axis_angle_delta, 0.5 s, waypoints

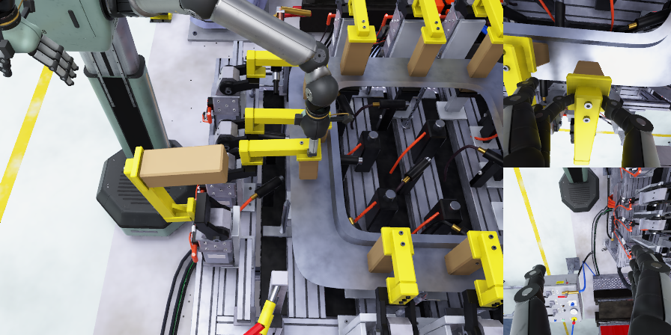R 404 74 1453, 0 0 -100, 0 100 0, 126, tips 0 -75 145, 23 74 147, 0 74 147, -23 74 147. L 406 727 1178, 0 0 -100, 100 0 0, 31, tips 0 26 144, 23 -79 145, 0 -22 146, -23 -79 145. Camera 1070 581 2180, -50 -1 -86, -3 100 0

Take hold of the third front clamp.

right position: 0.1 0.0 0.0; rotation: 0.79 0.28 0.54 0.1
left position: 0.0 0.5 -1.6; rotation: 0.81 -0.54 -0.22 0.3; gripper: 1.6; thumb: 0.0 -3.4 -1.6; index: 0.0 0.0 0.0; middle: 0.0 4.7 -2.9; ring: 0.0 0.0 0.0
